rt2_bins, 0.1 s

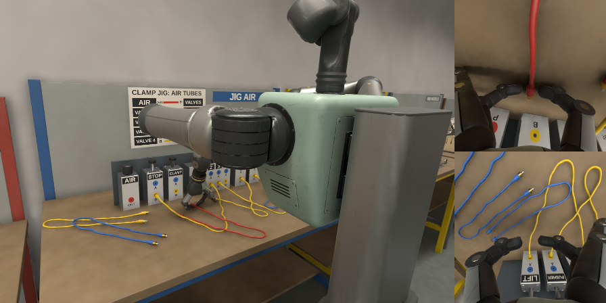R 504 -358 179, 7 0 -100, -1 100 0, 24, tips 0 -22 129, 23 101 130, 0 20 131, -23 101 131. L 625 51 2, 28 -2 -96, -17 98 -7, 23, tips 0 21 128, 23 -101 130, 0 -19 131, -23 -106 126. Base. Camera -330 537 527, 80 -55 -25, -55 -83 4

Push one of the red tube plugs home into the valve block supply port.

0 128 128 128 128 128 128 207 128 128 128 128 128 128 128 128 128 128 128 128 128 128 127 128 128 128 221 128 126 128 128 128 128 128 130 128 128 128 128 128 128 128
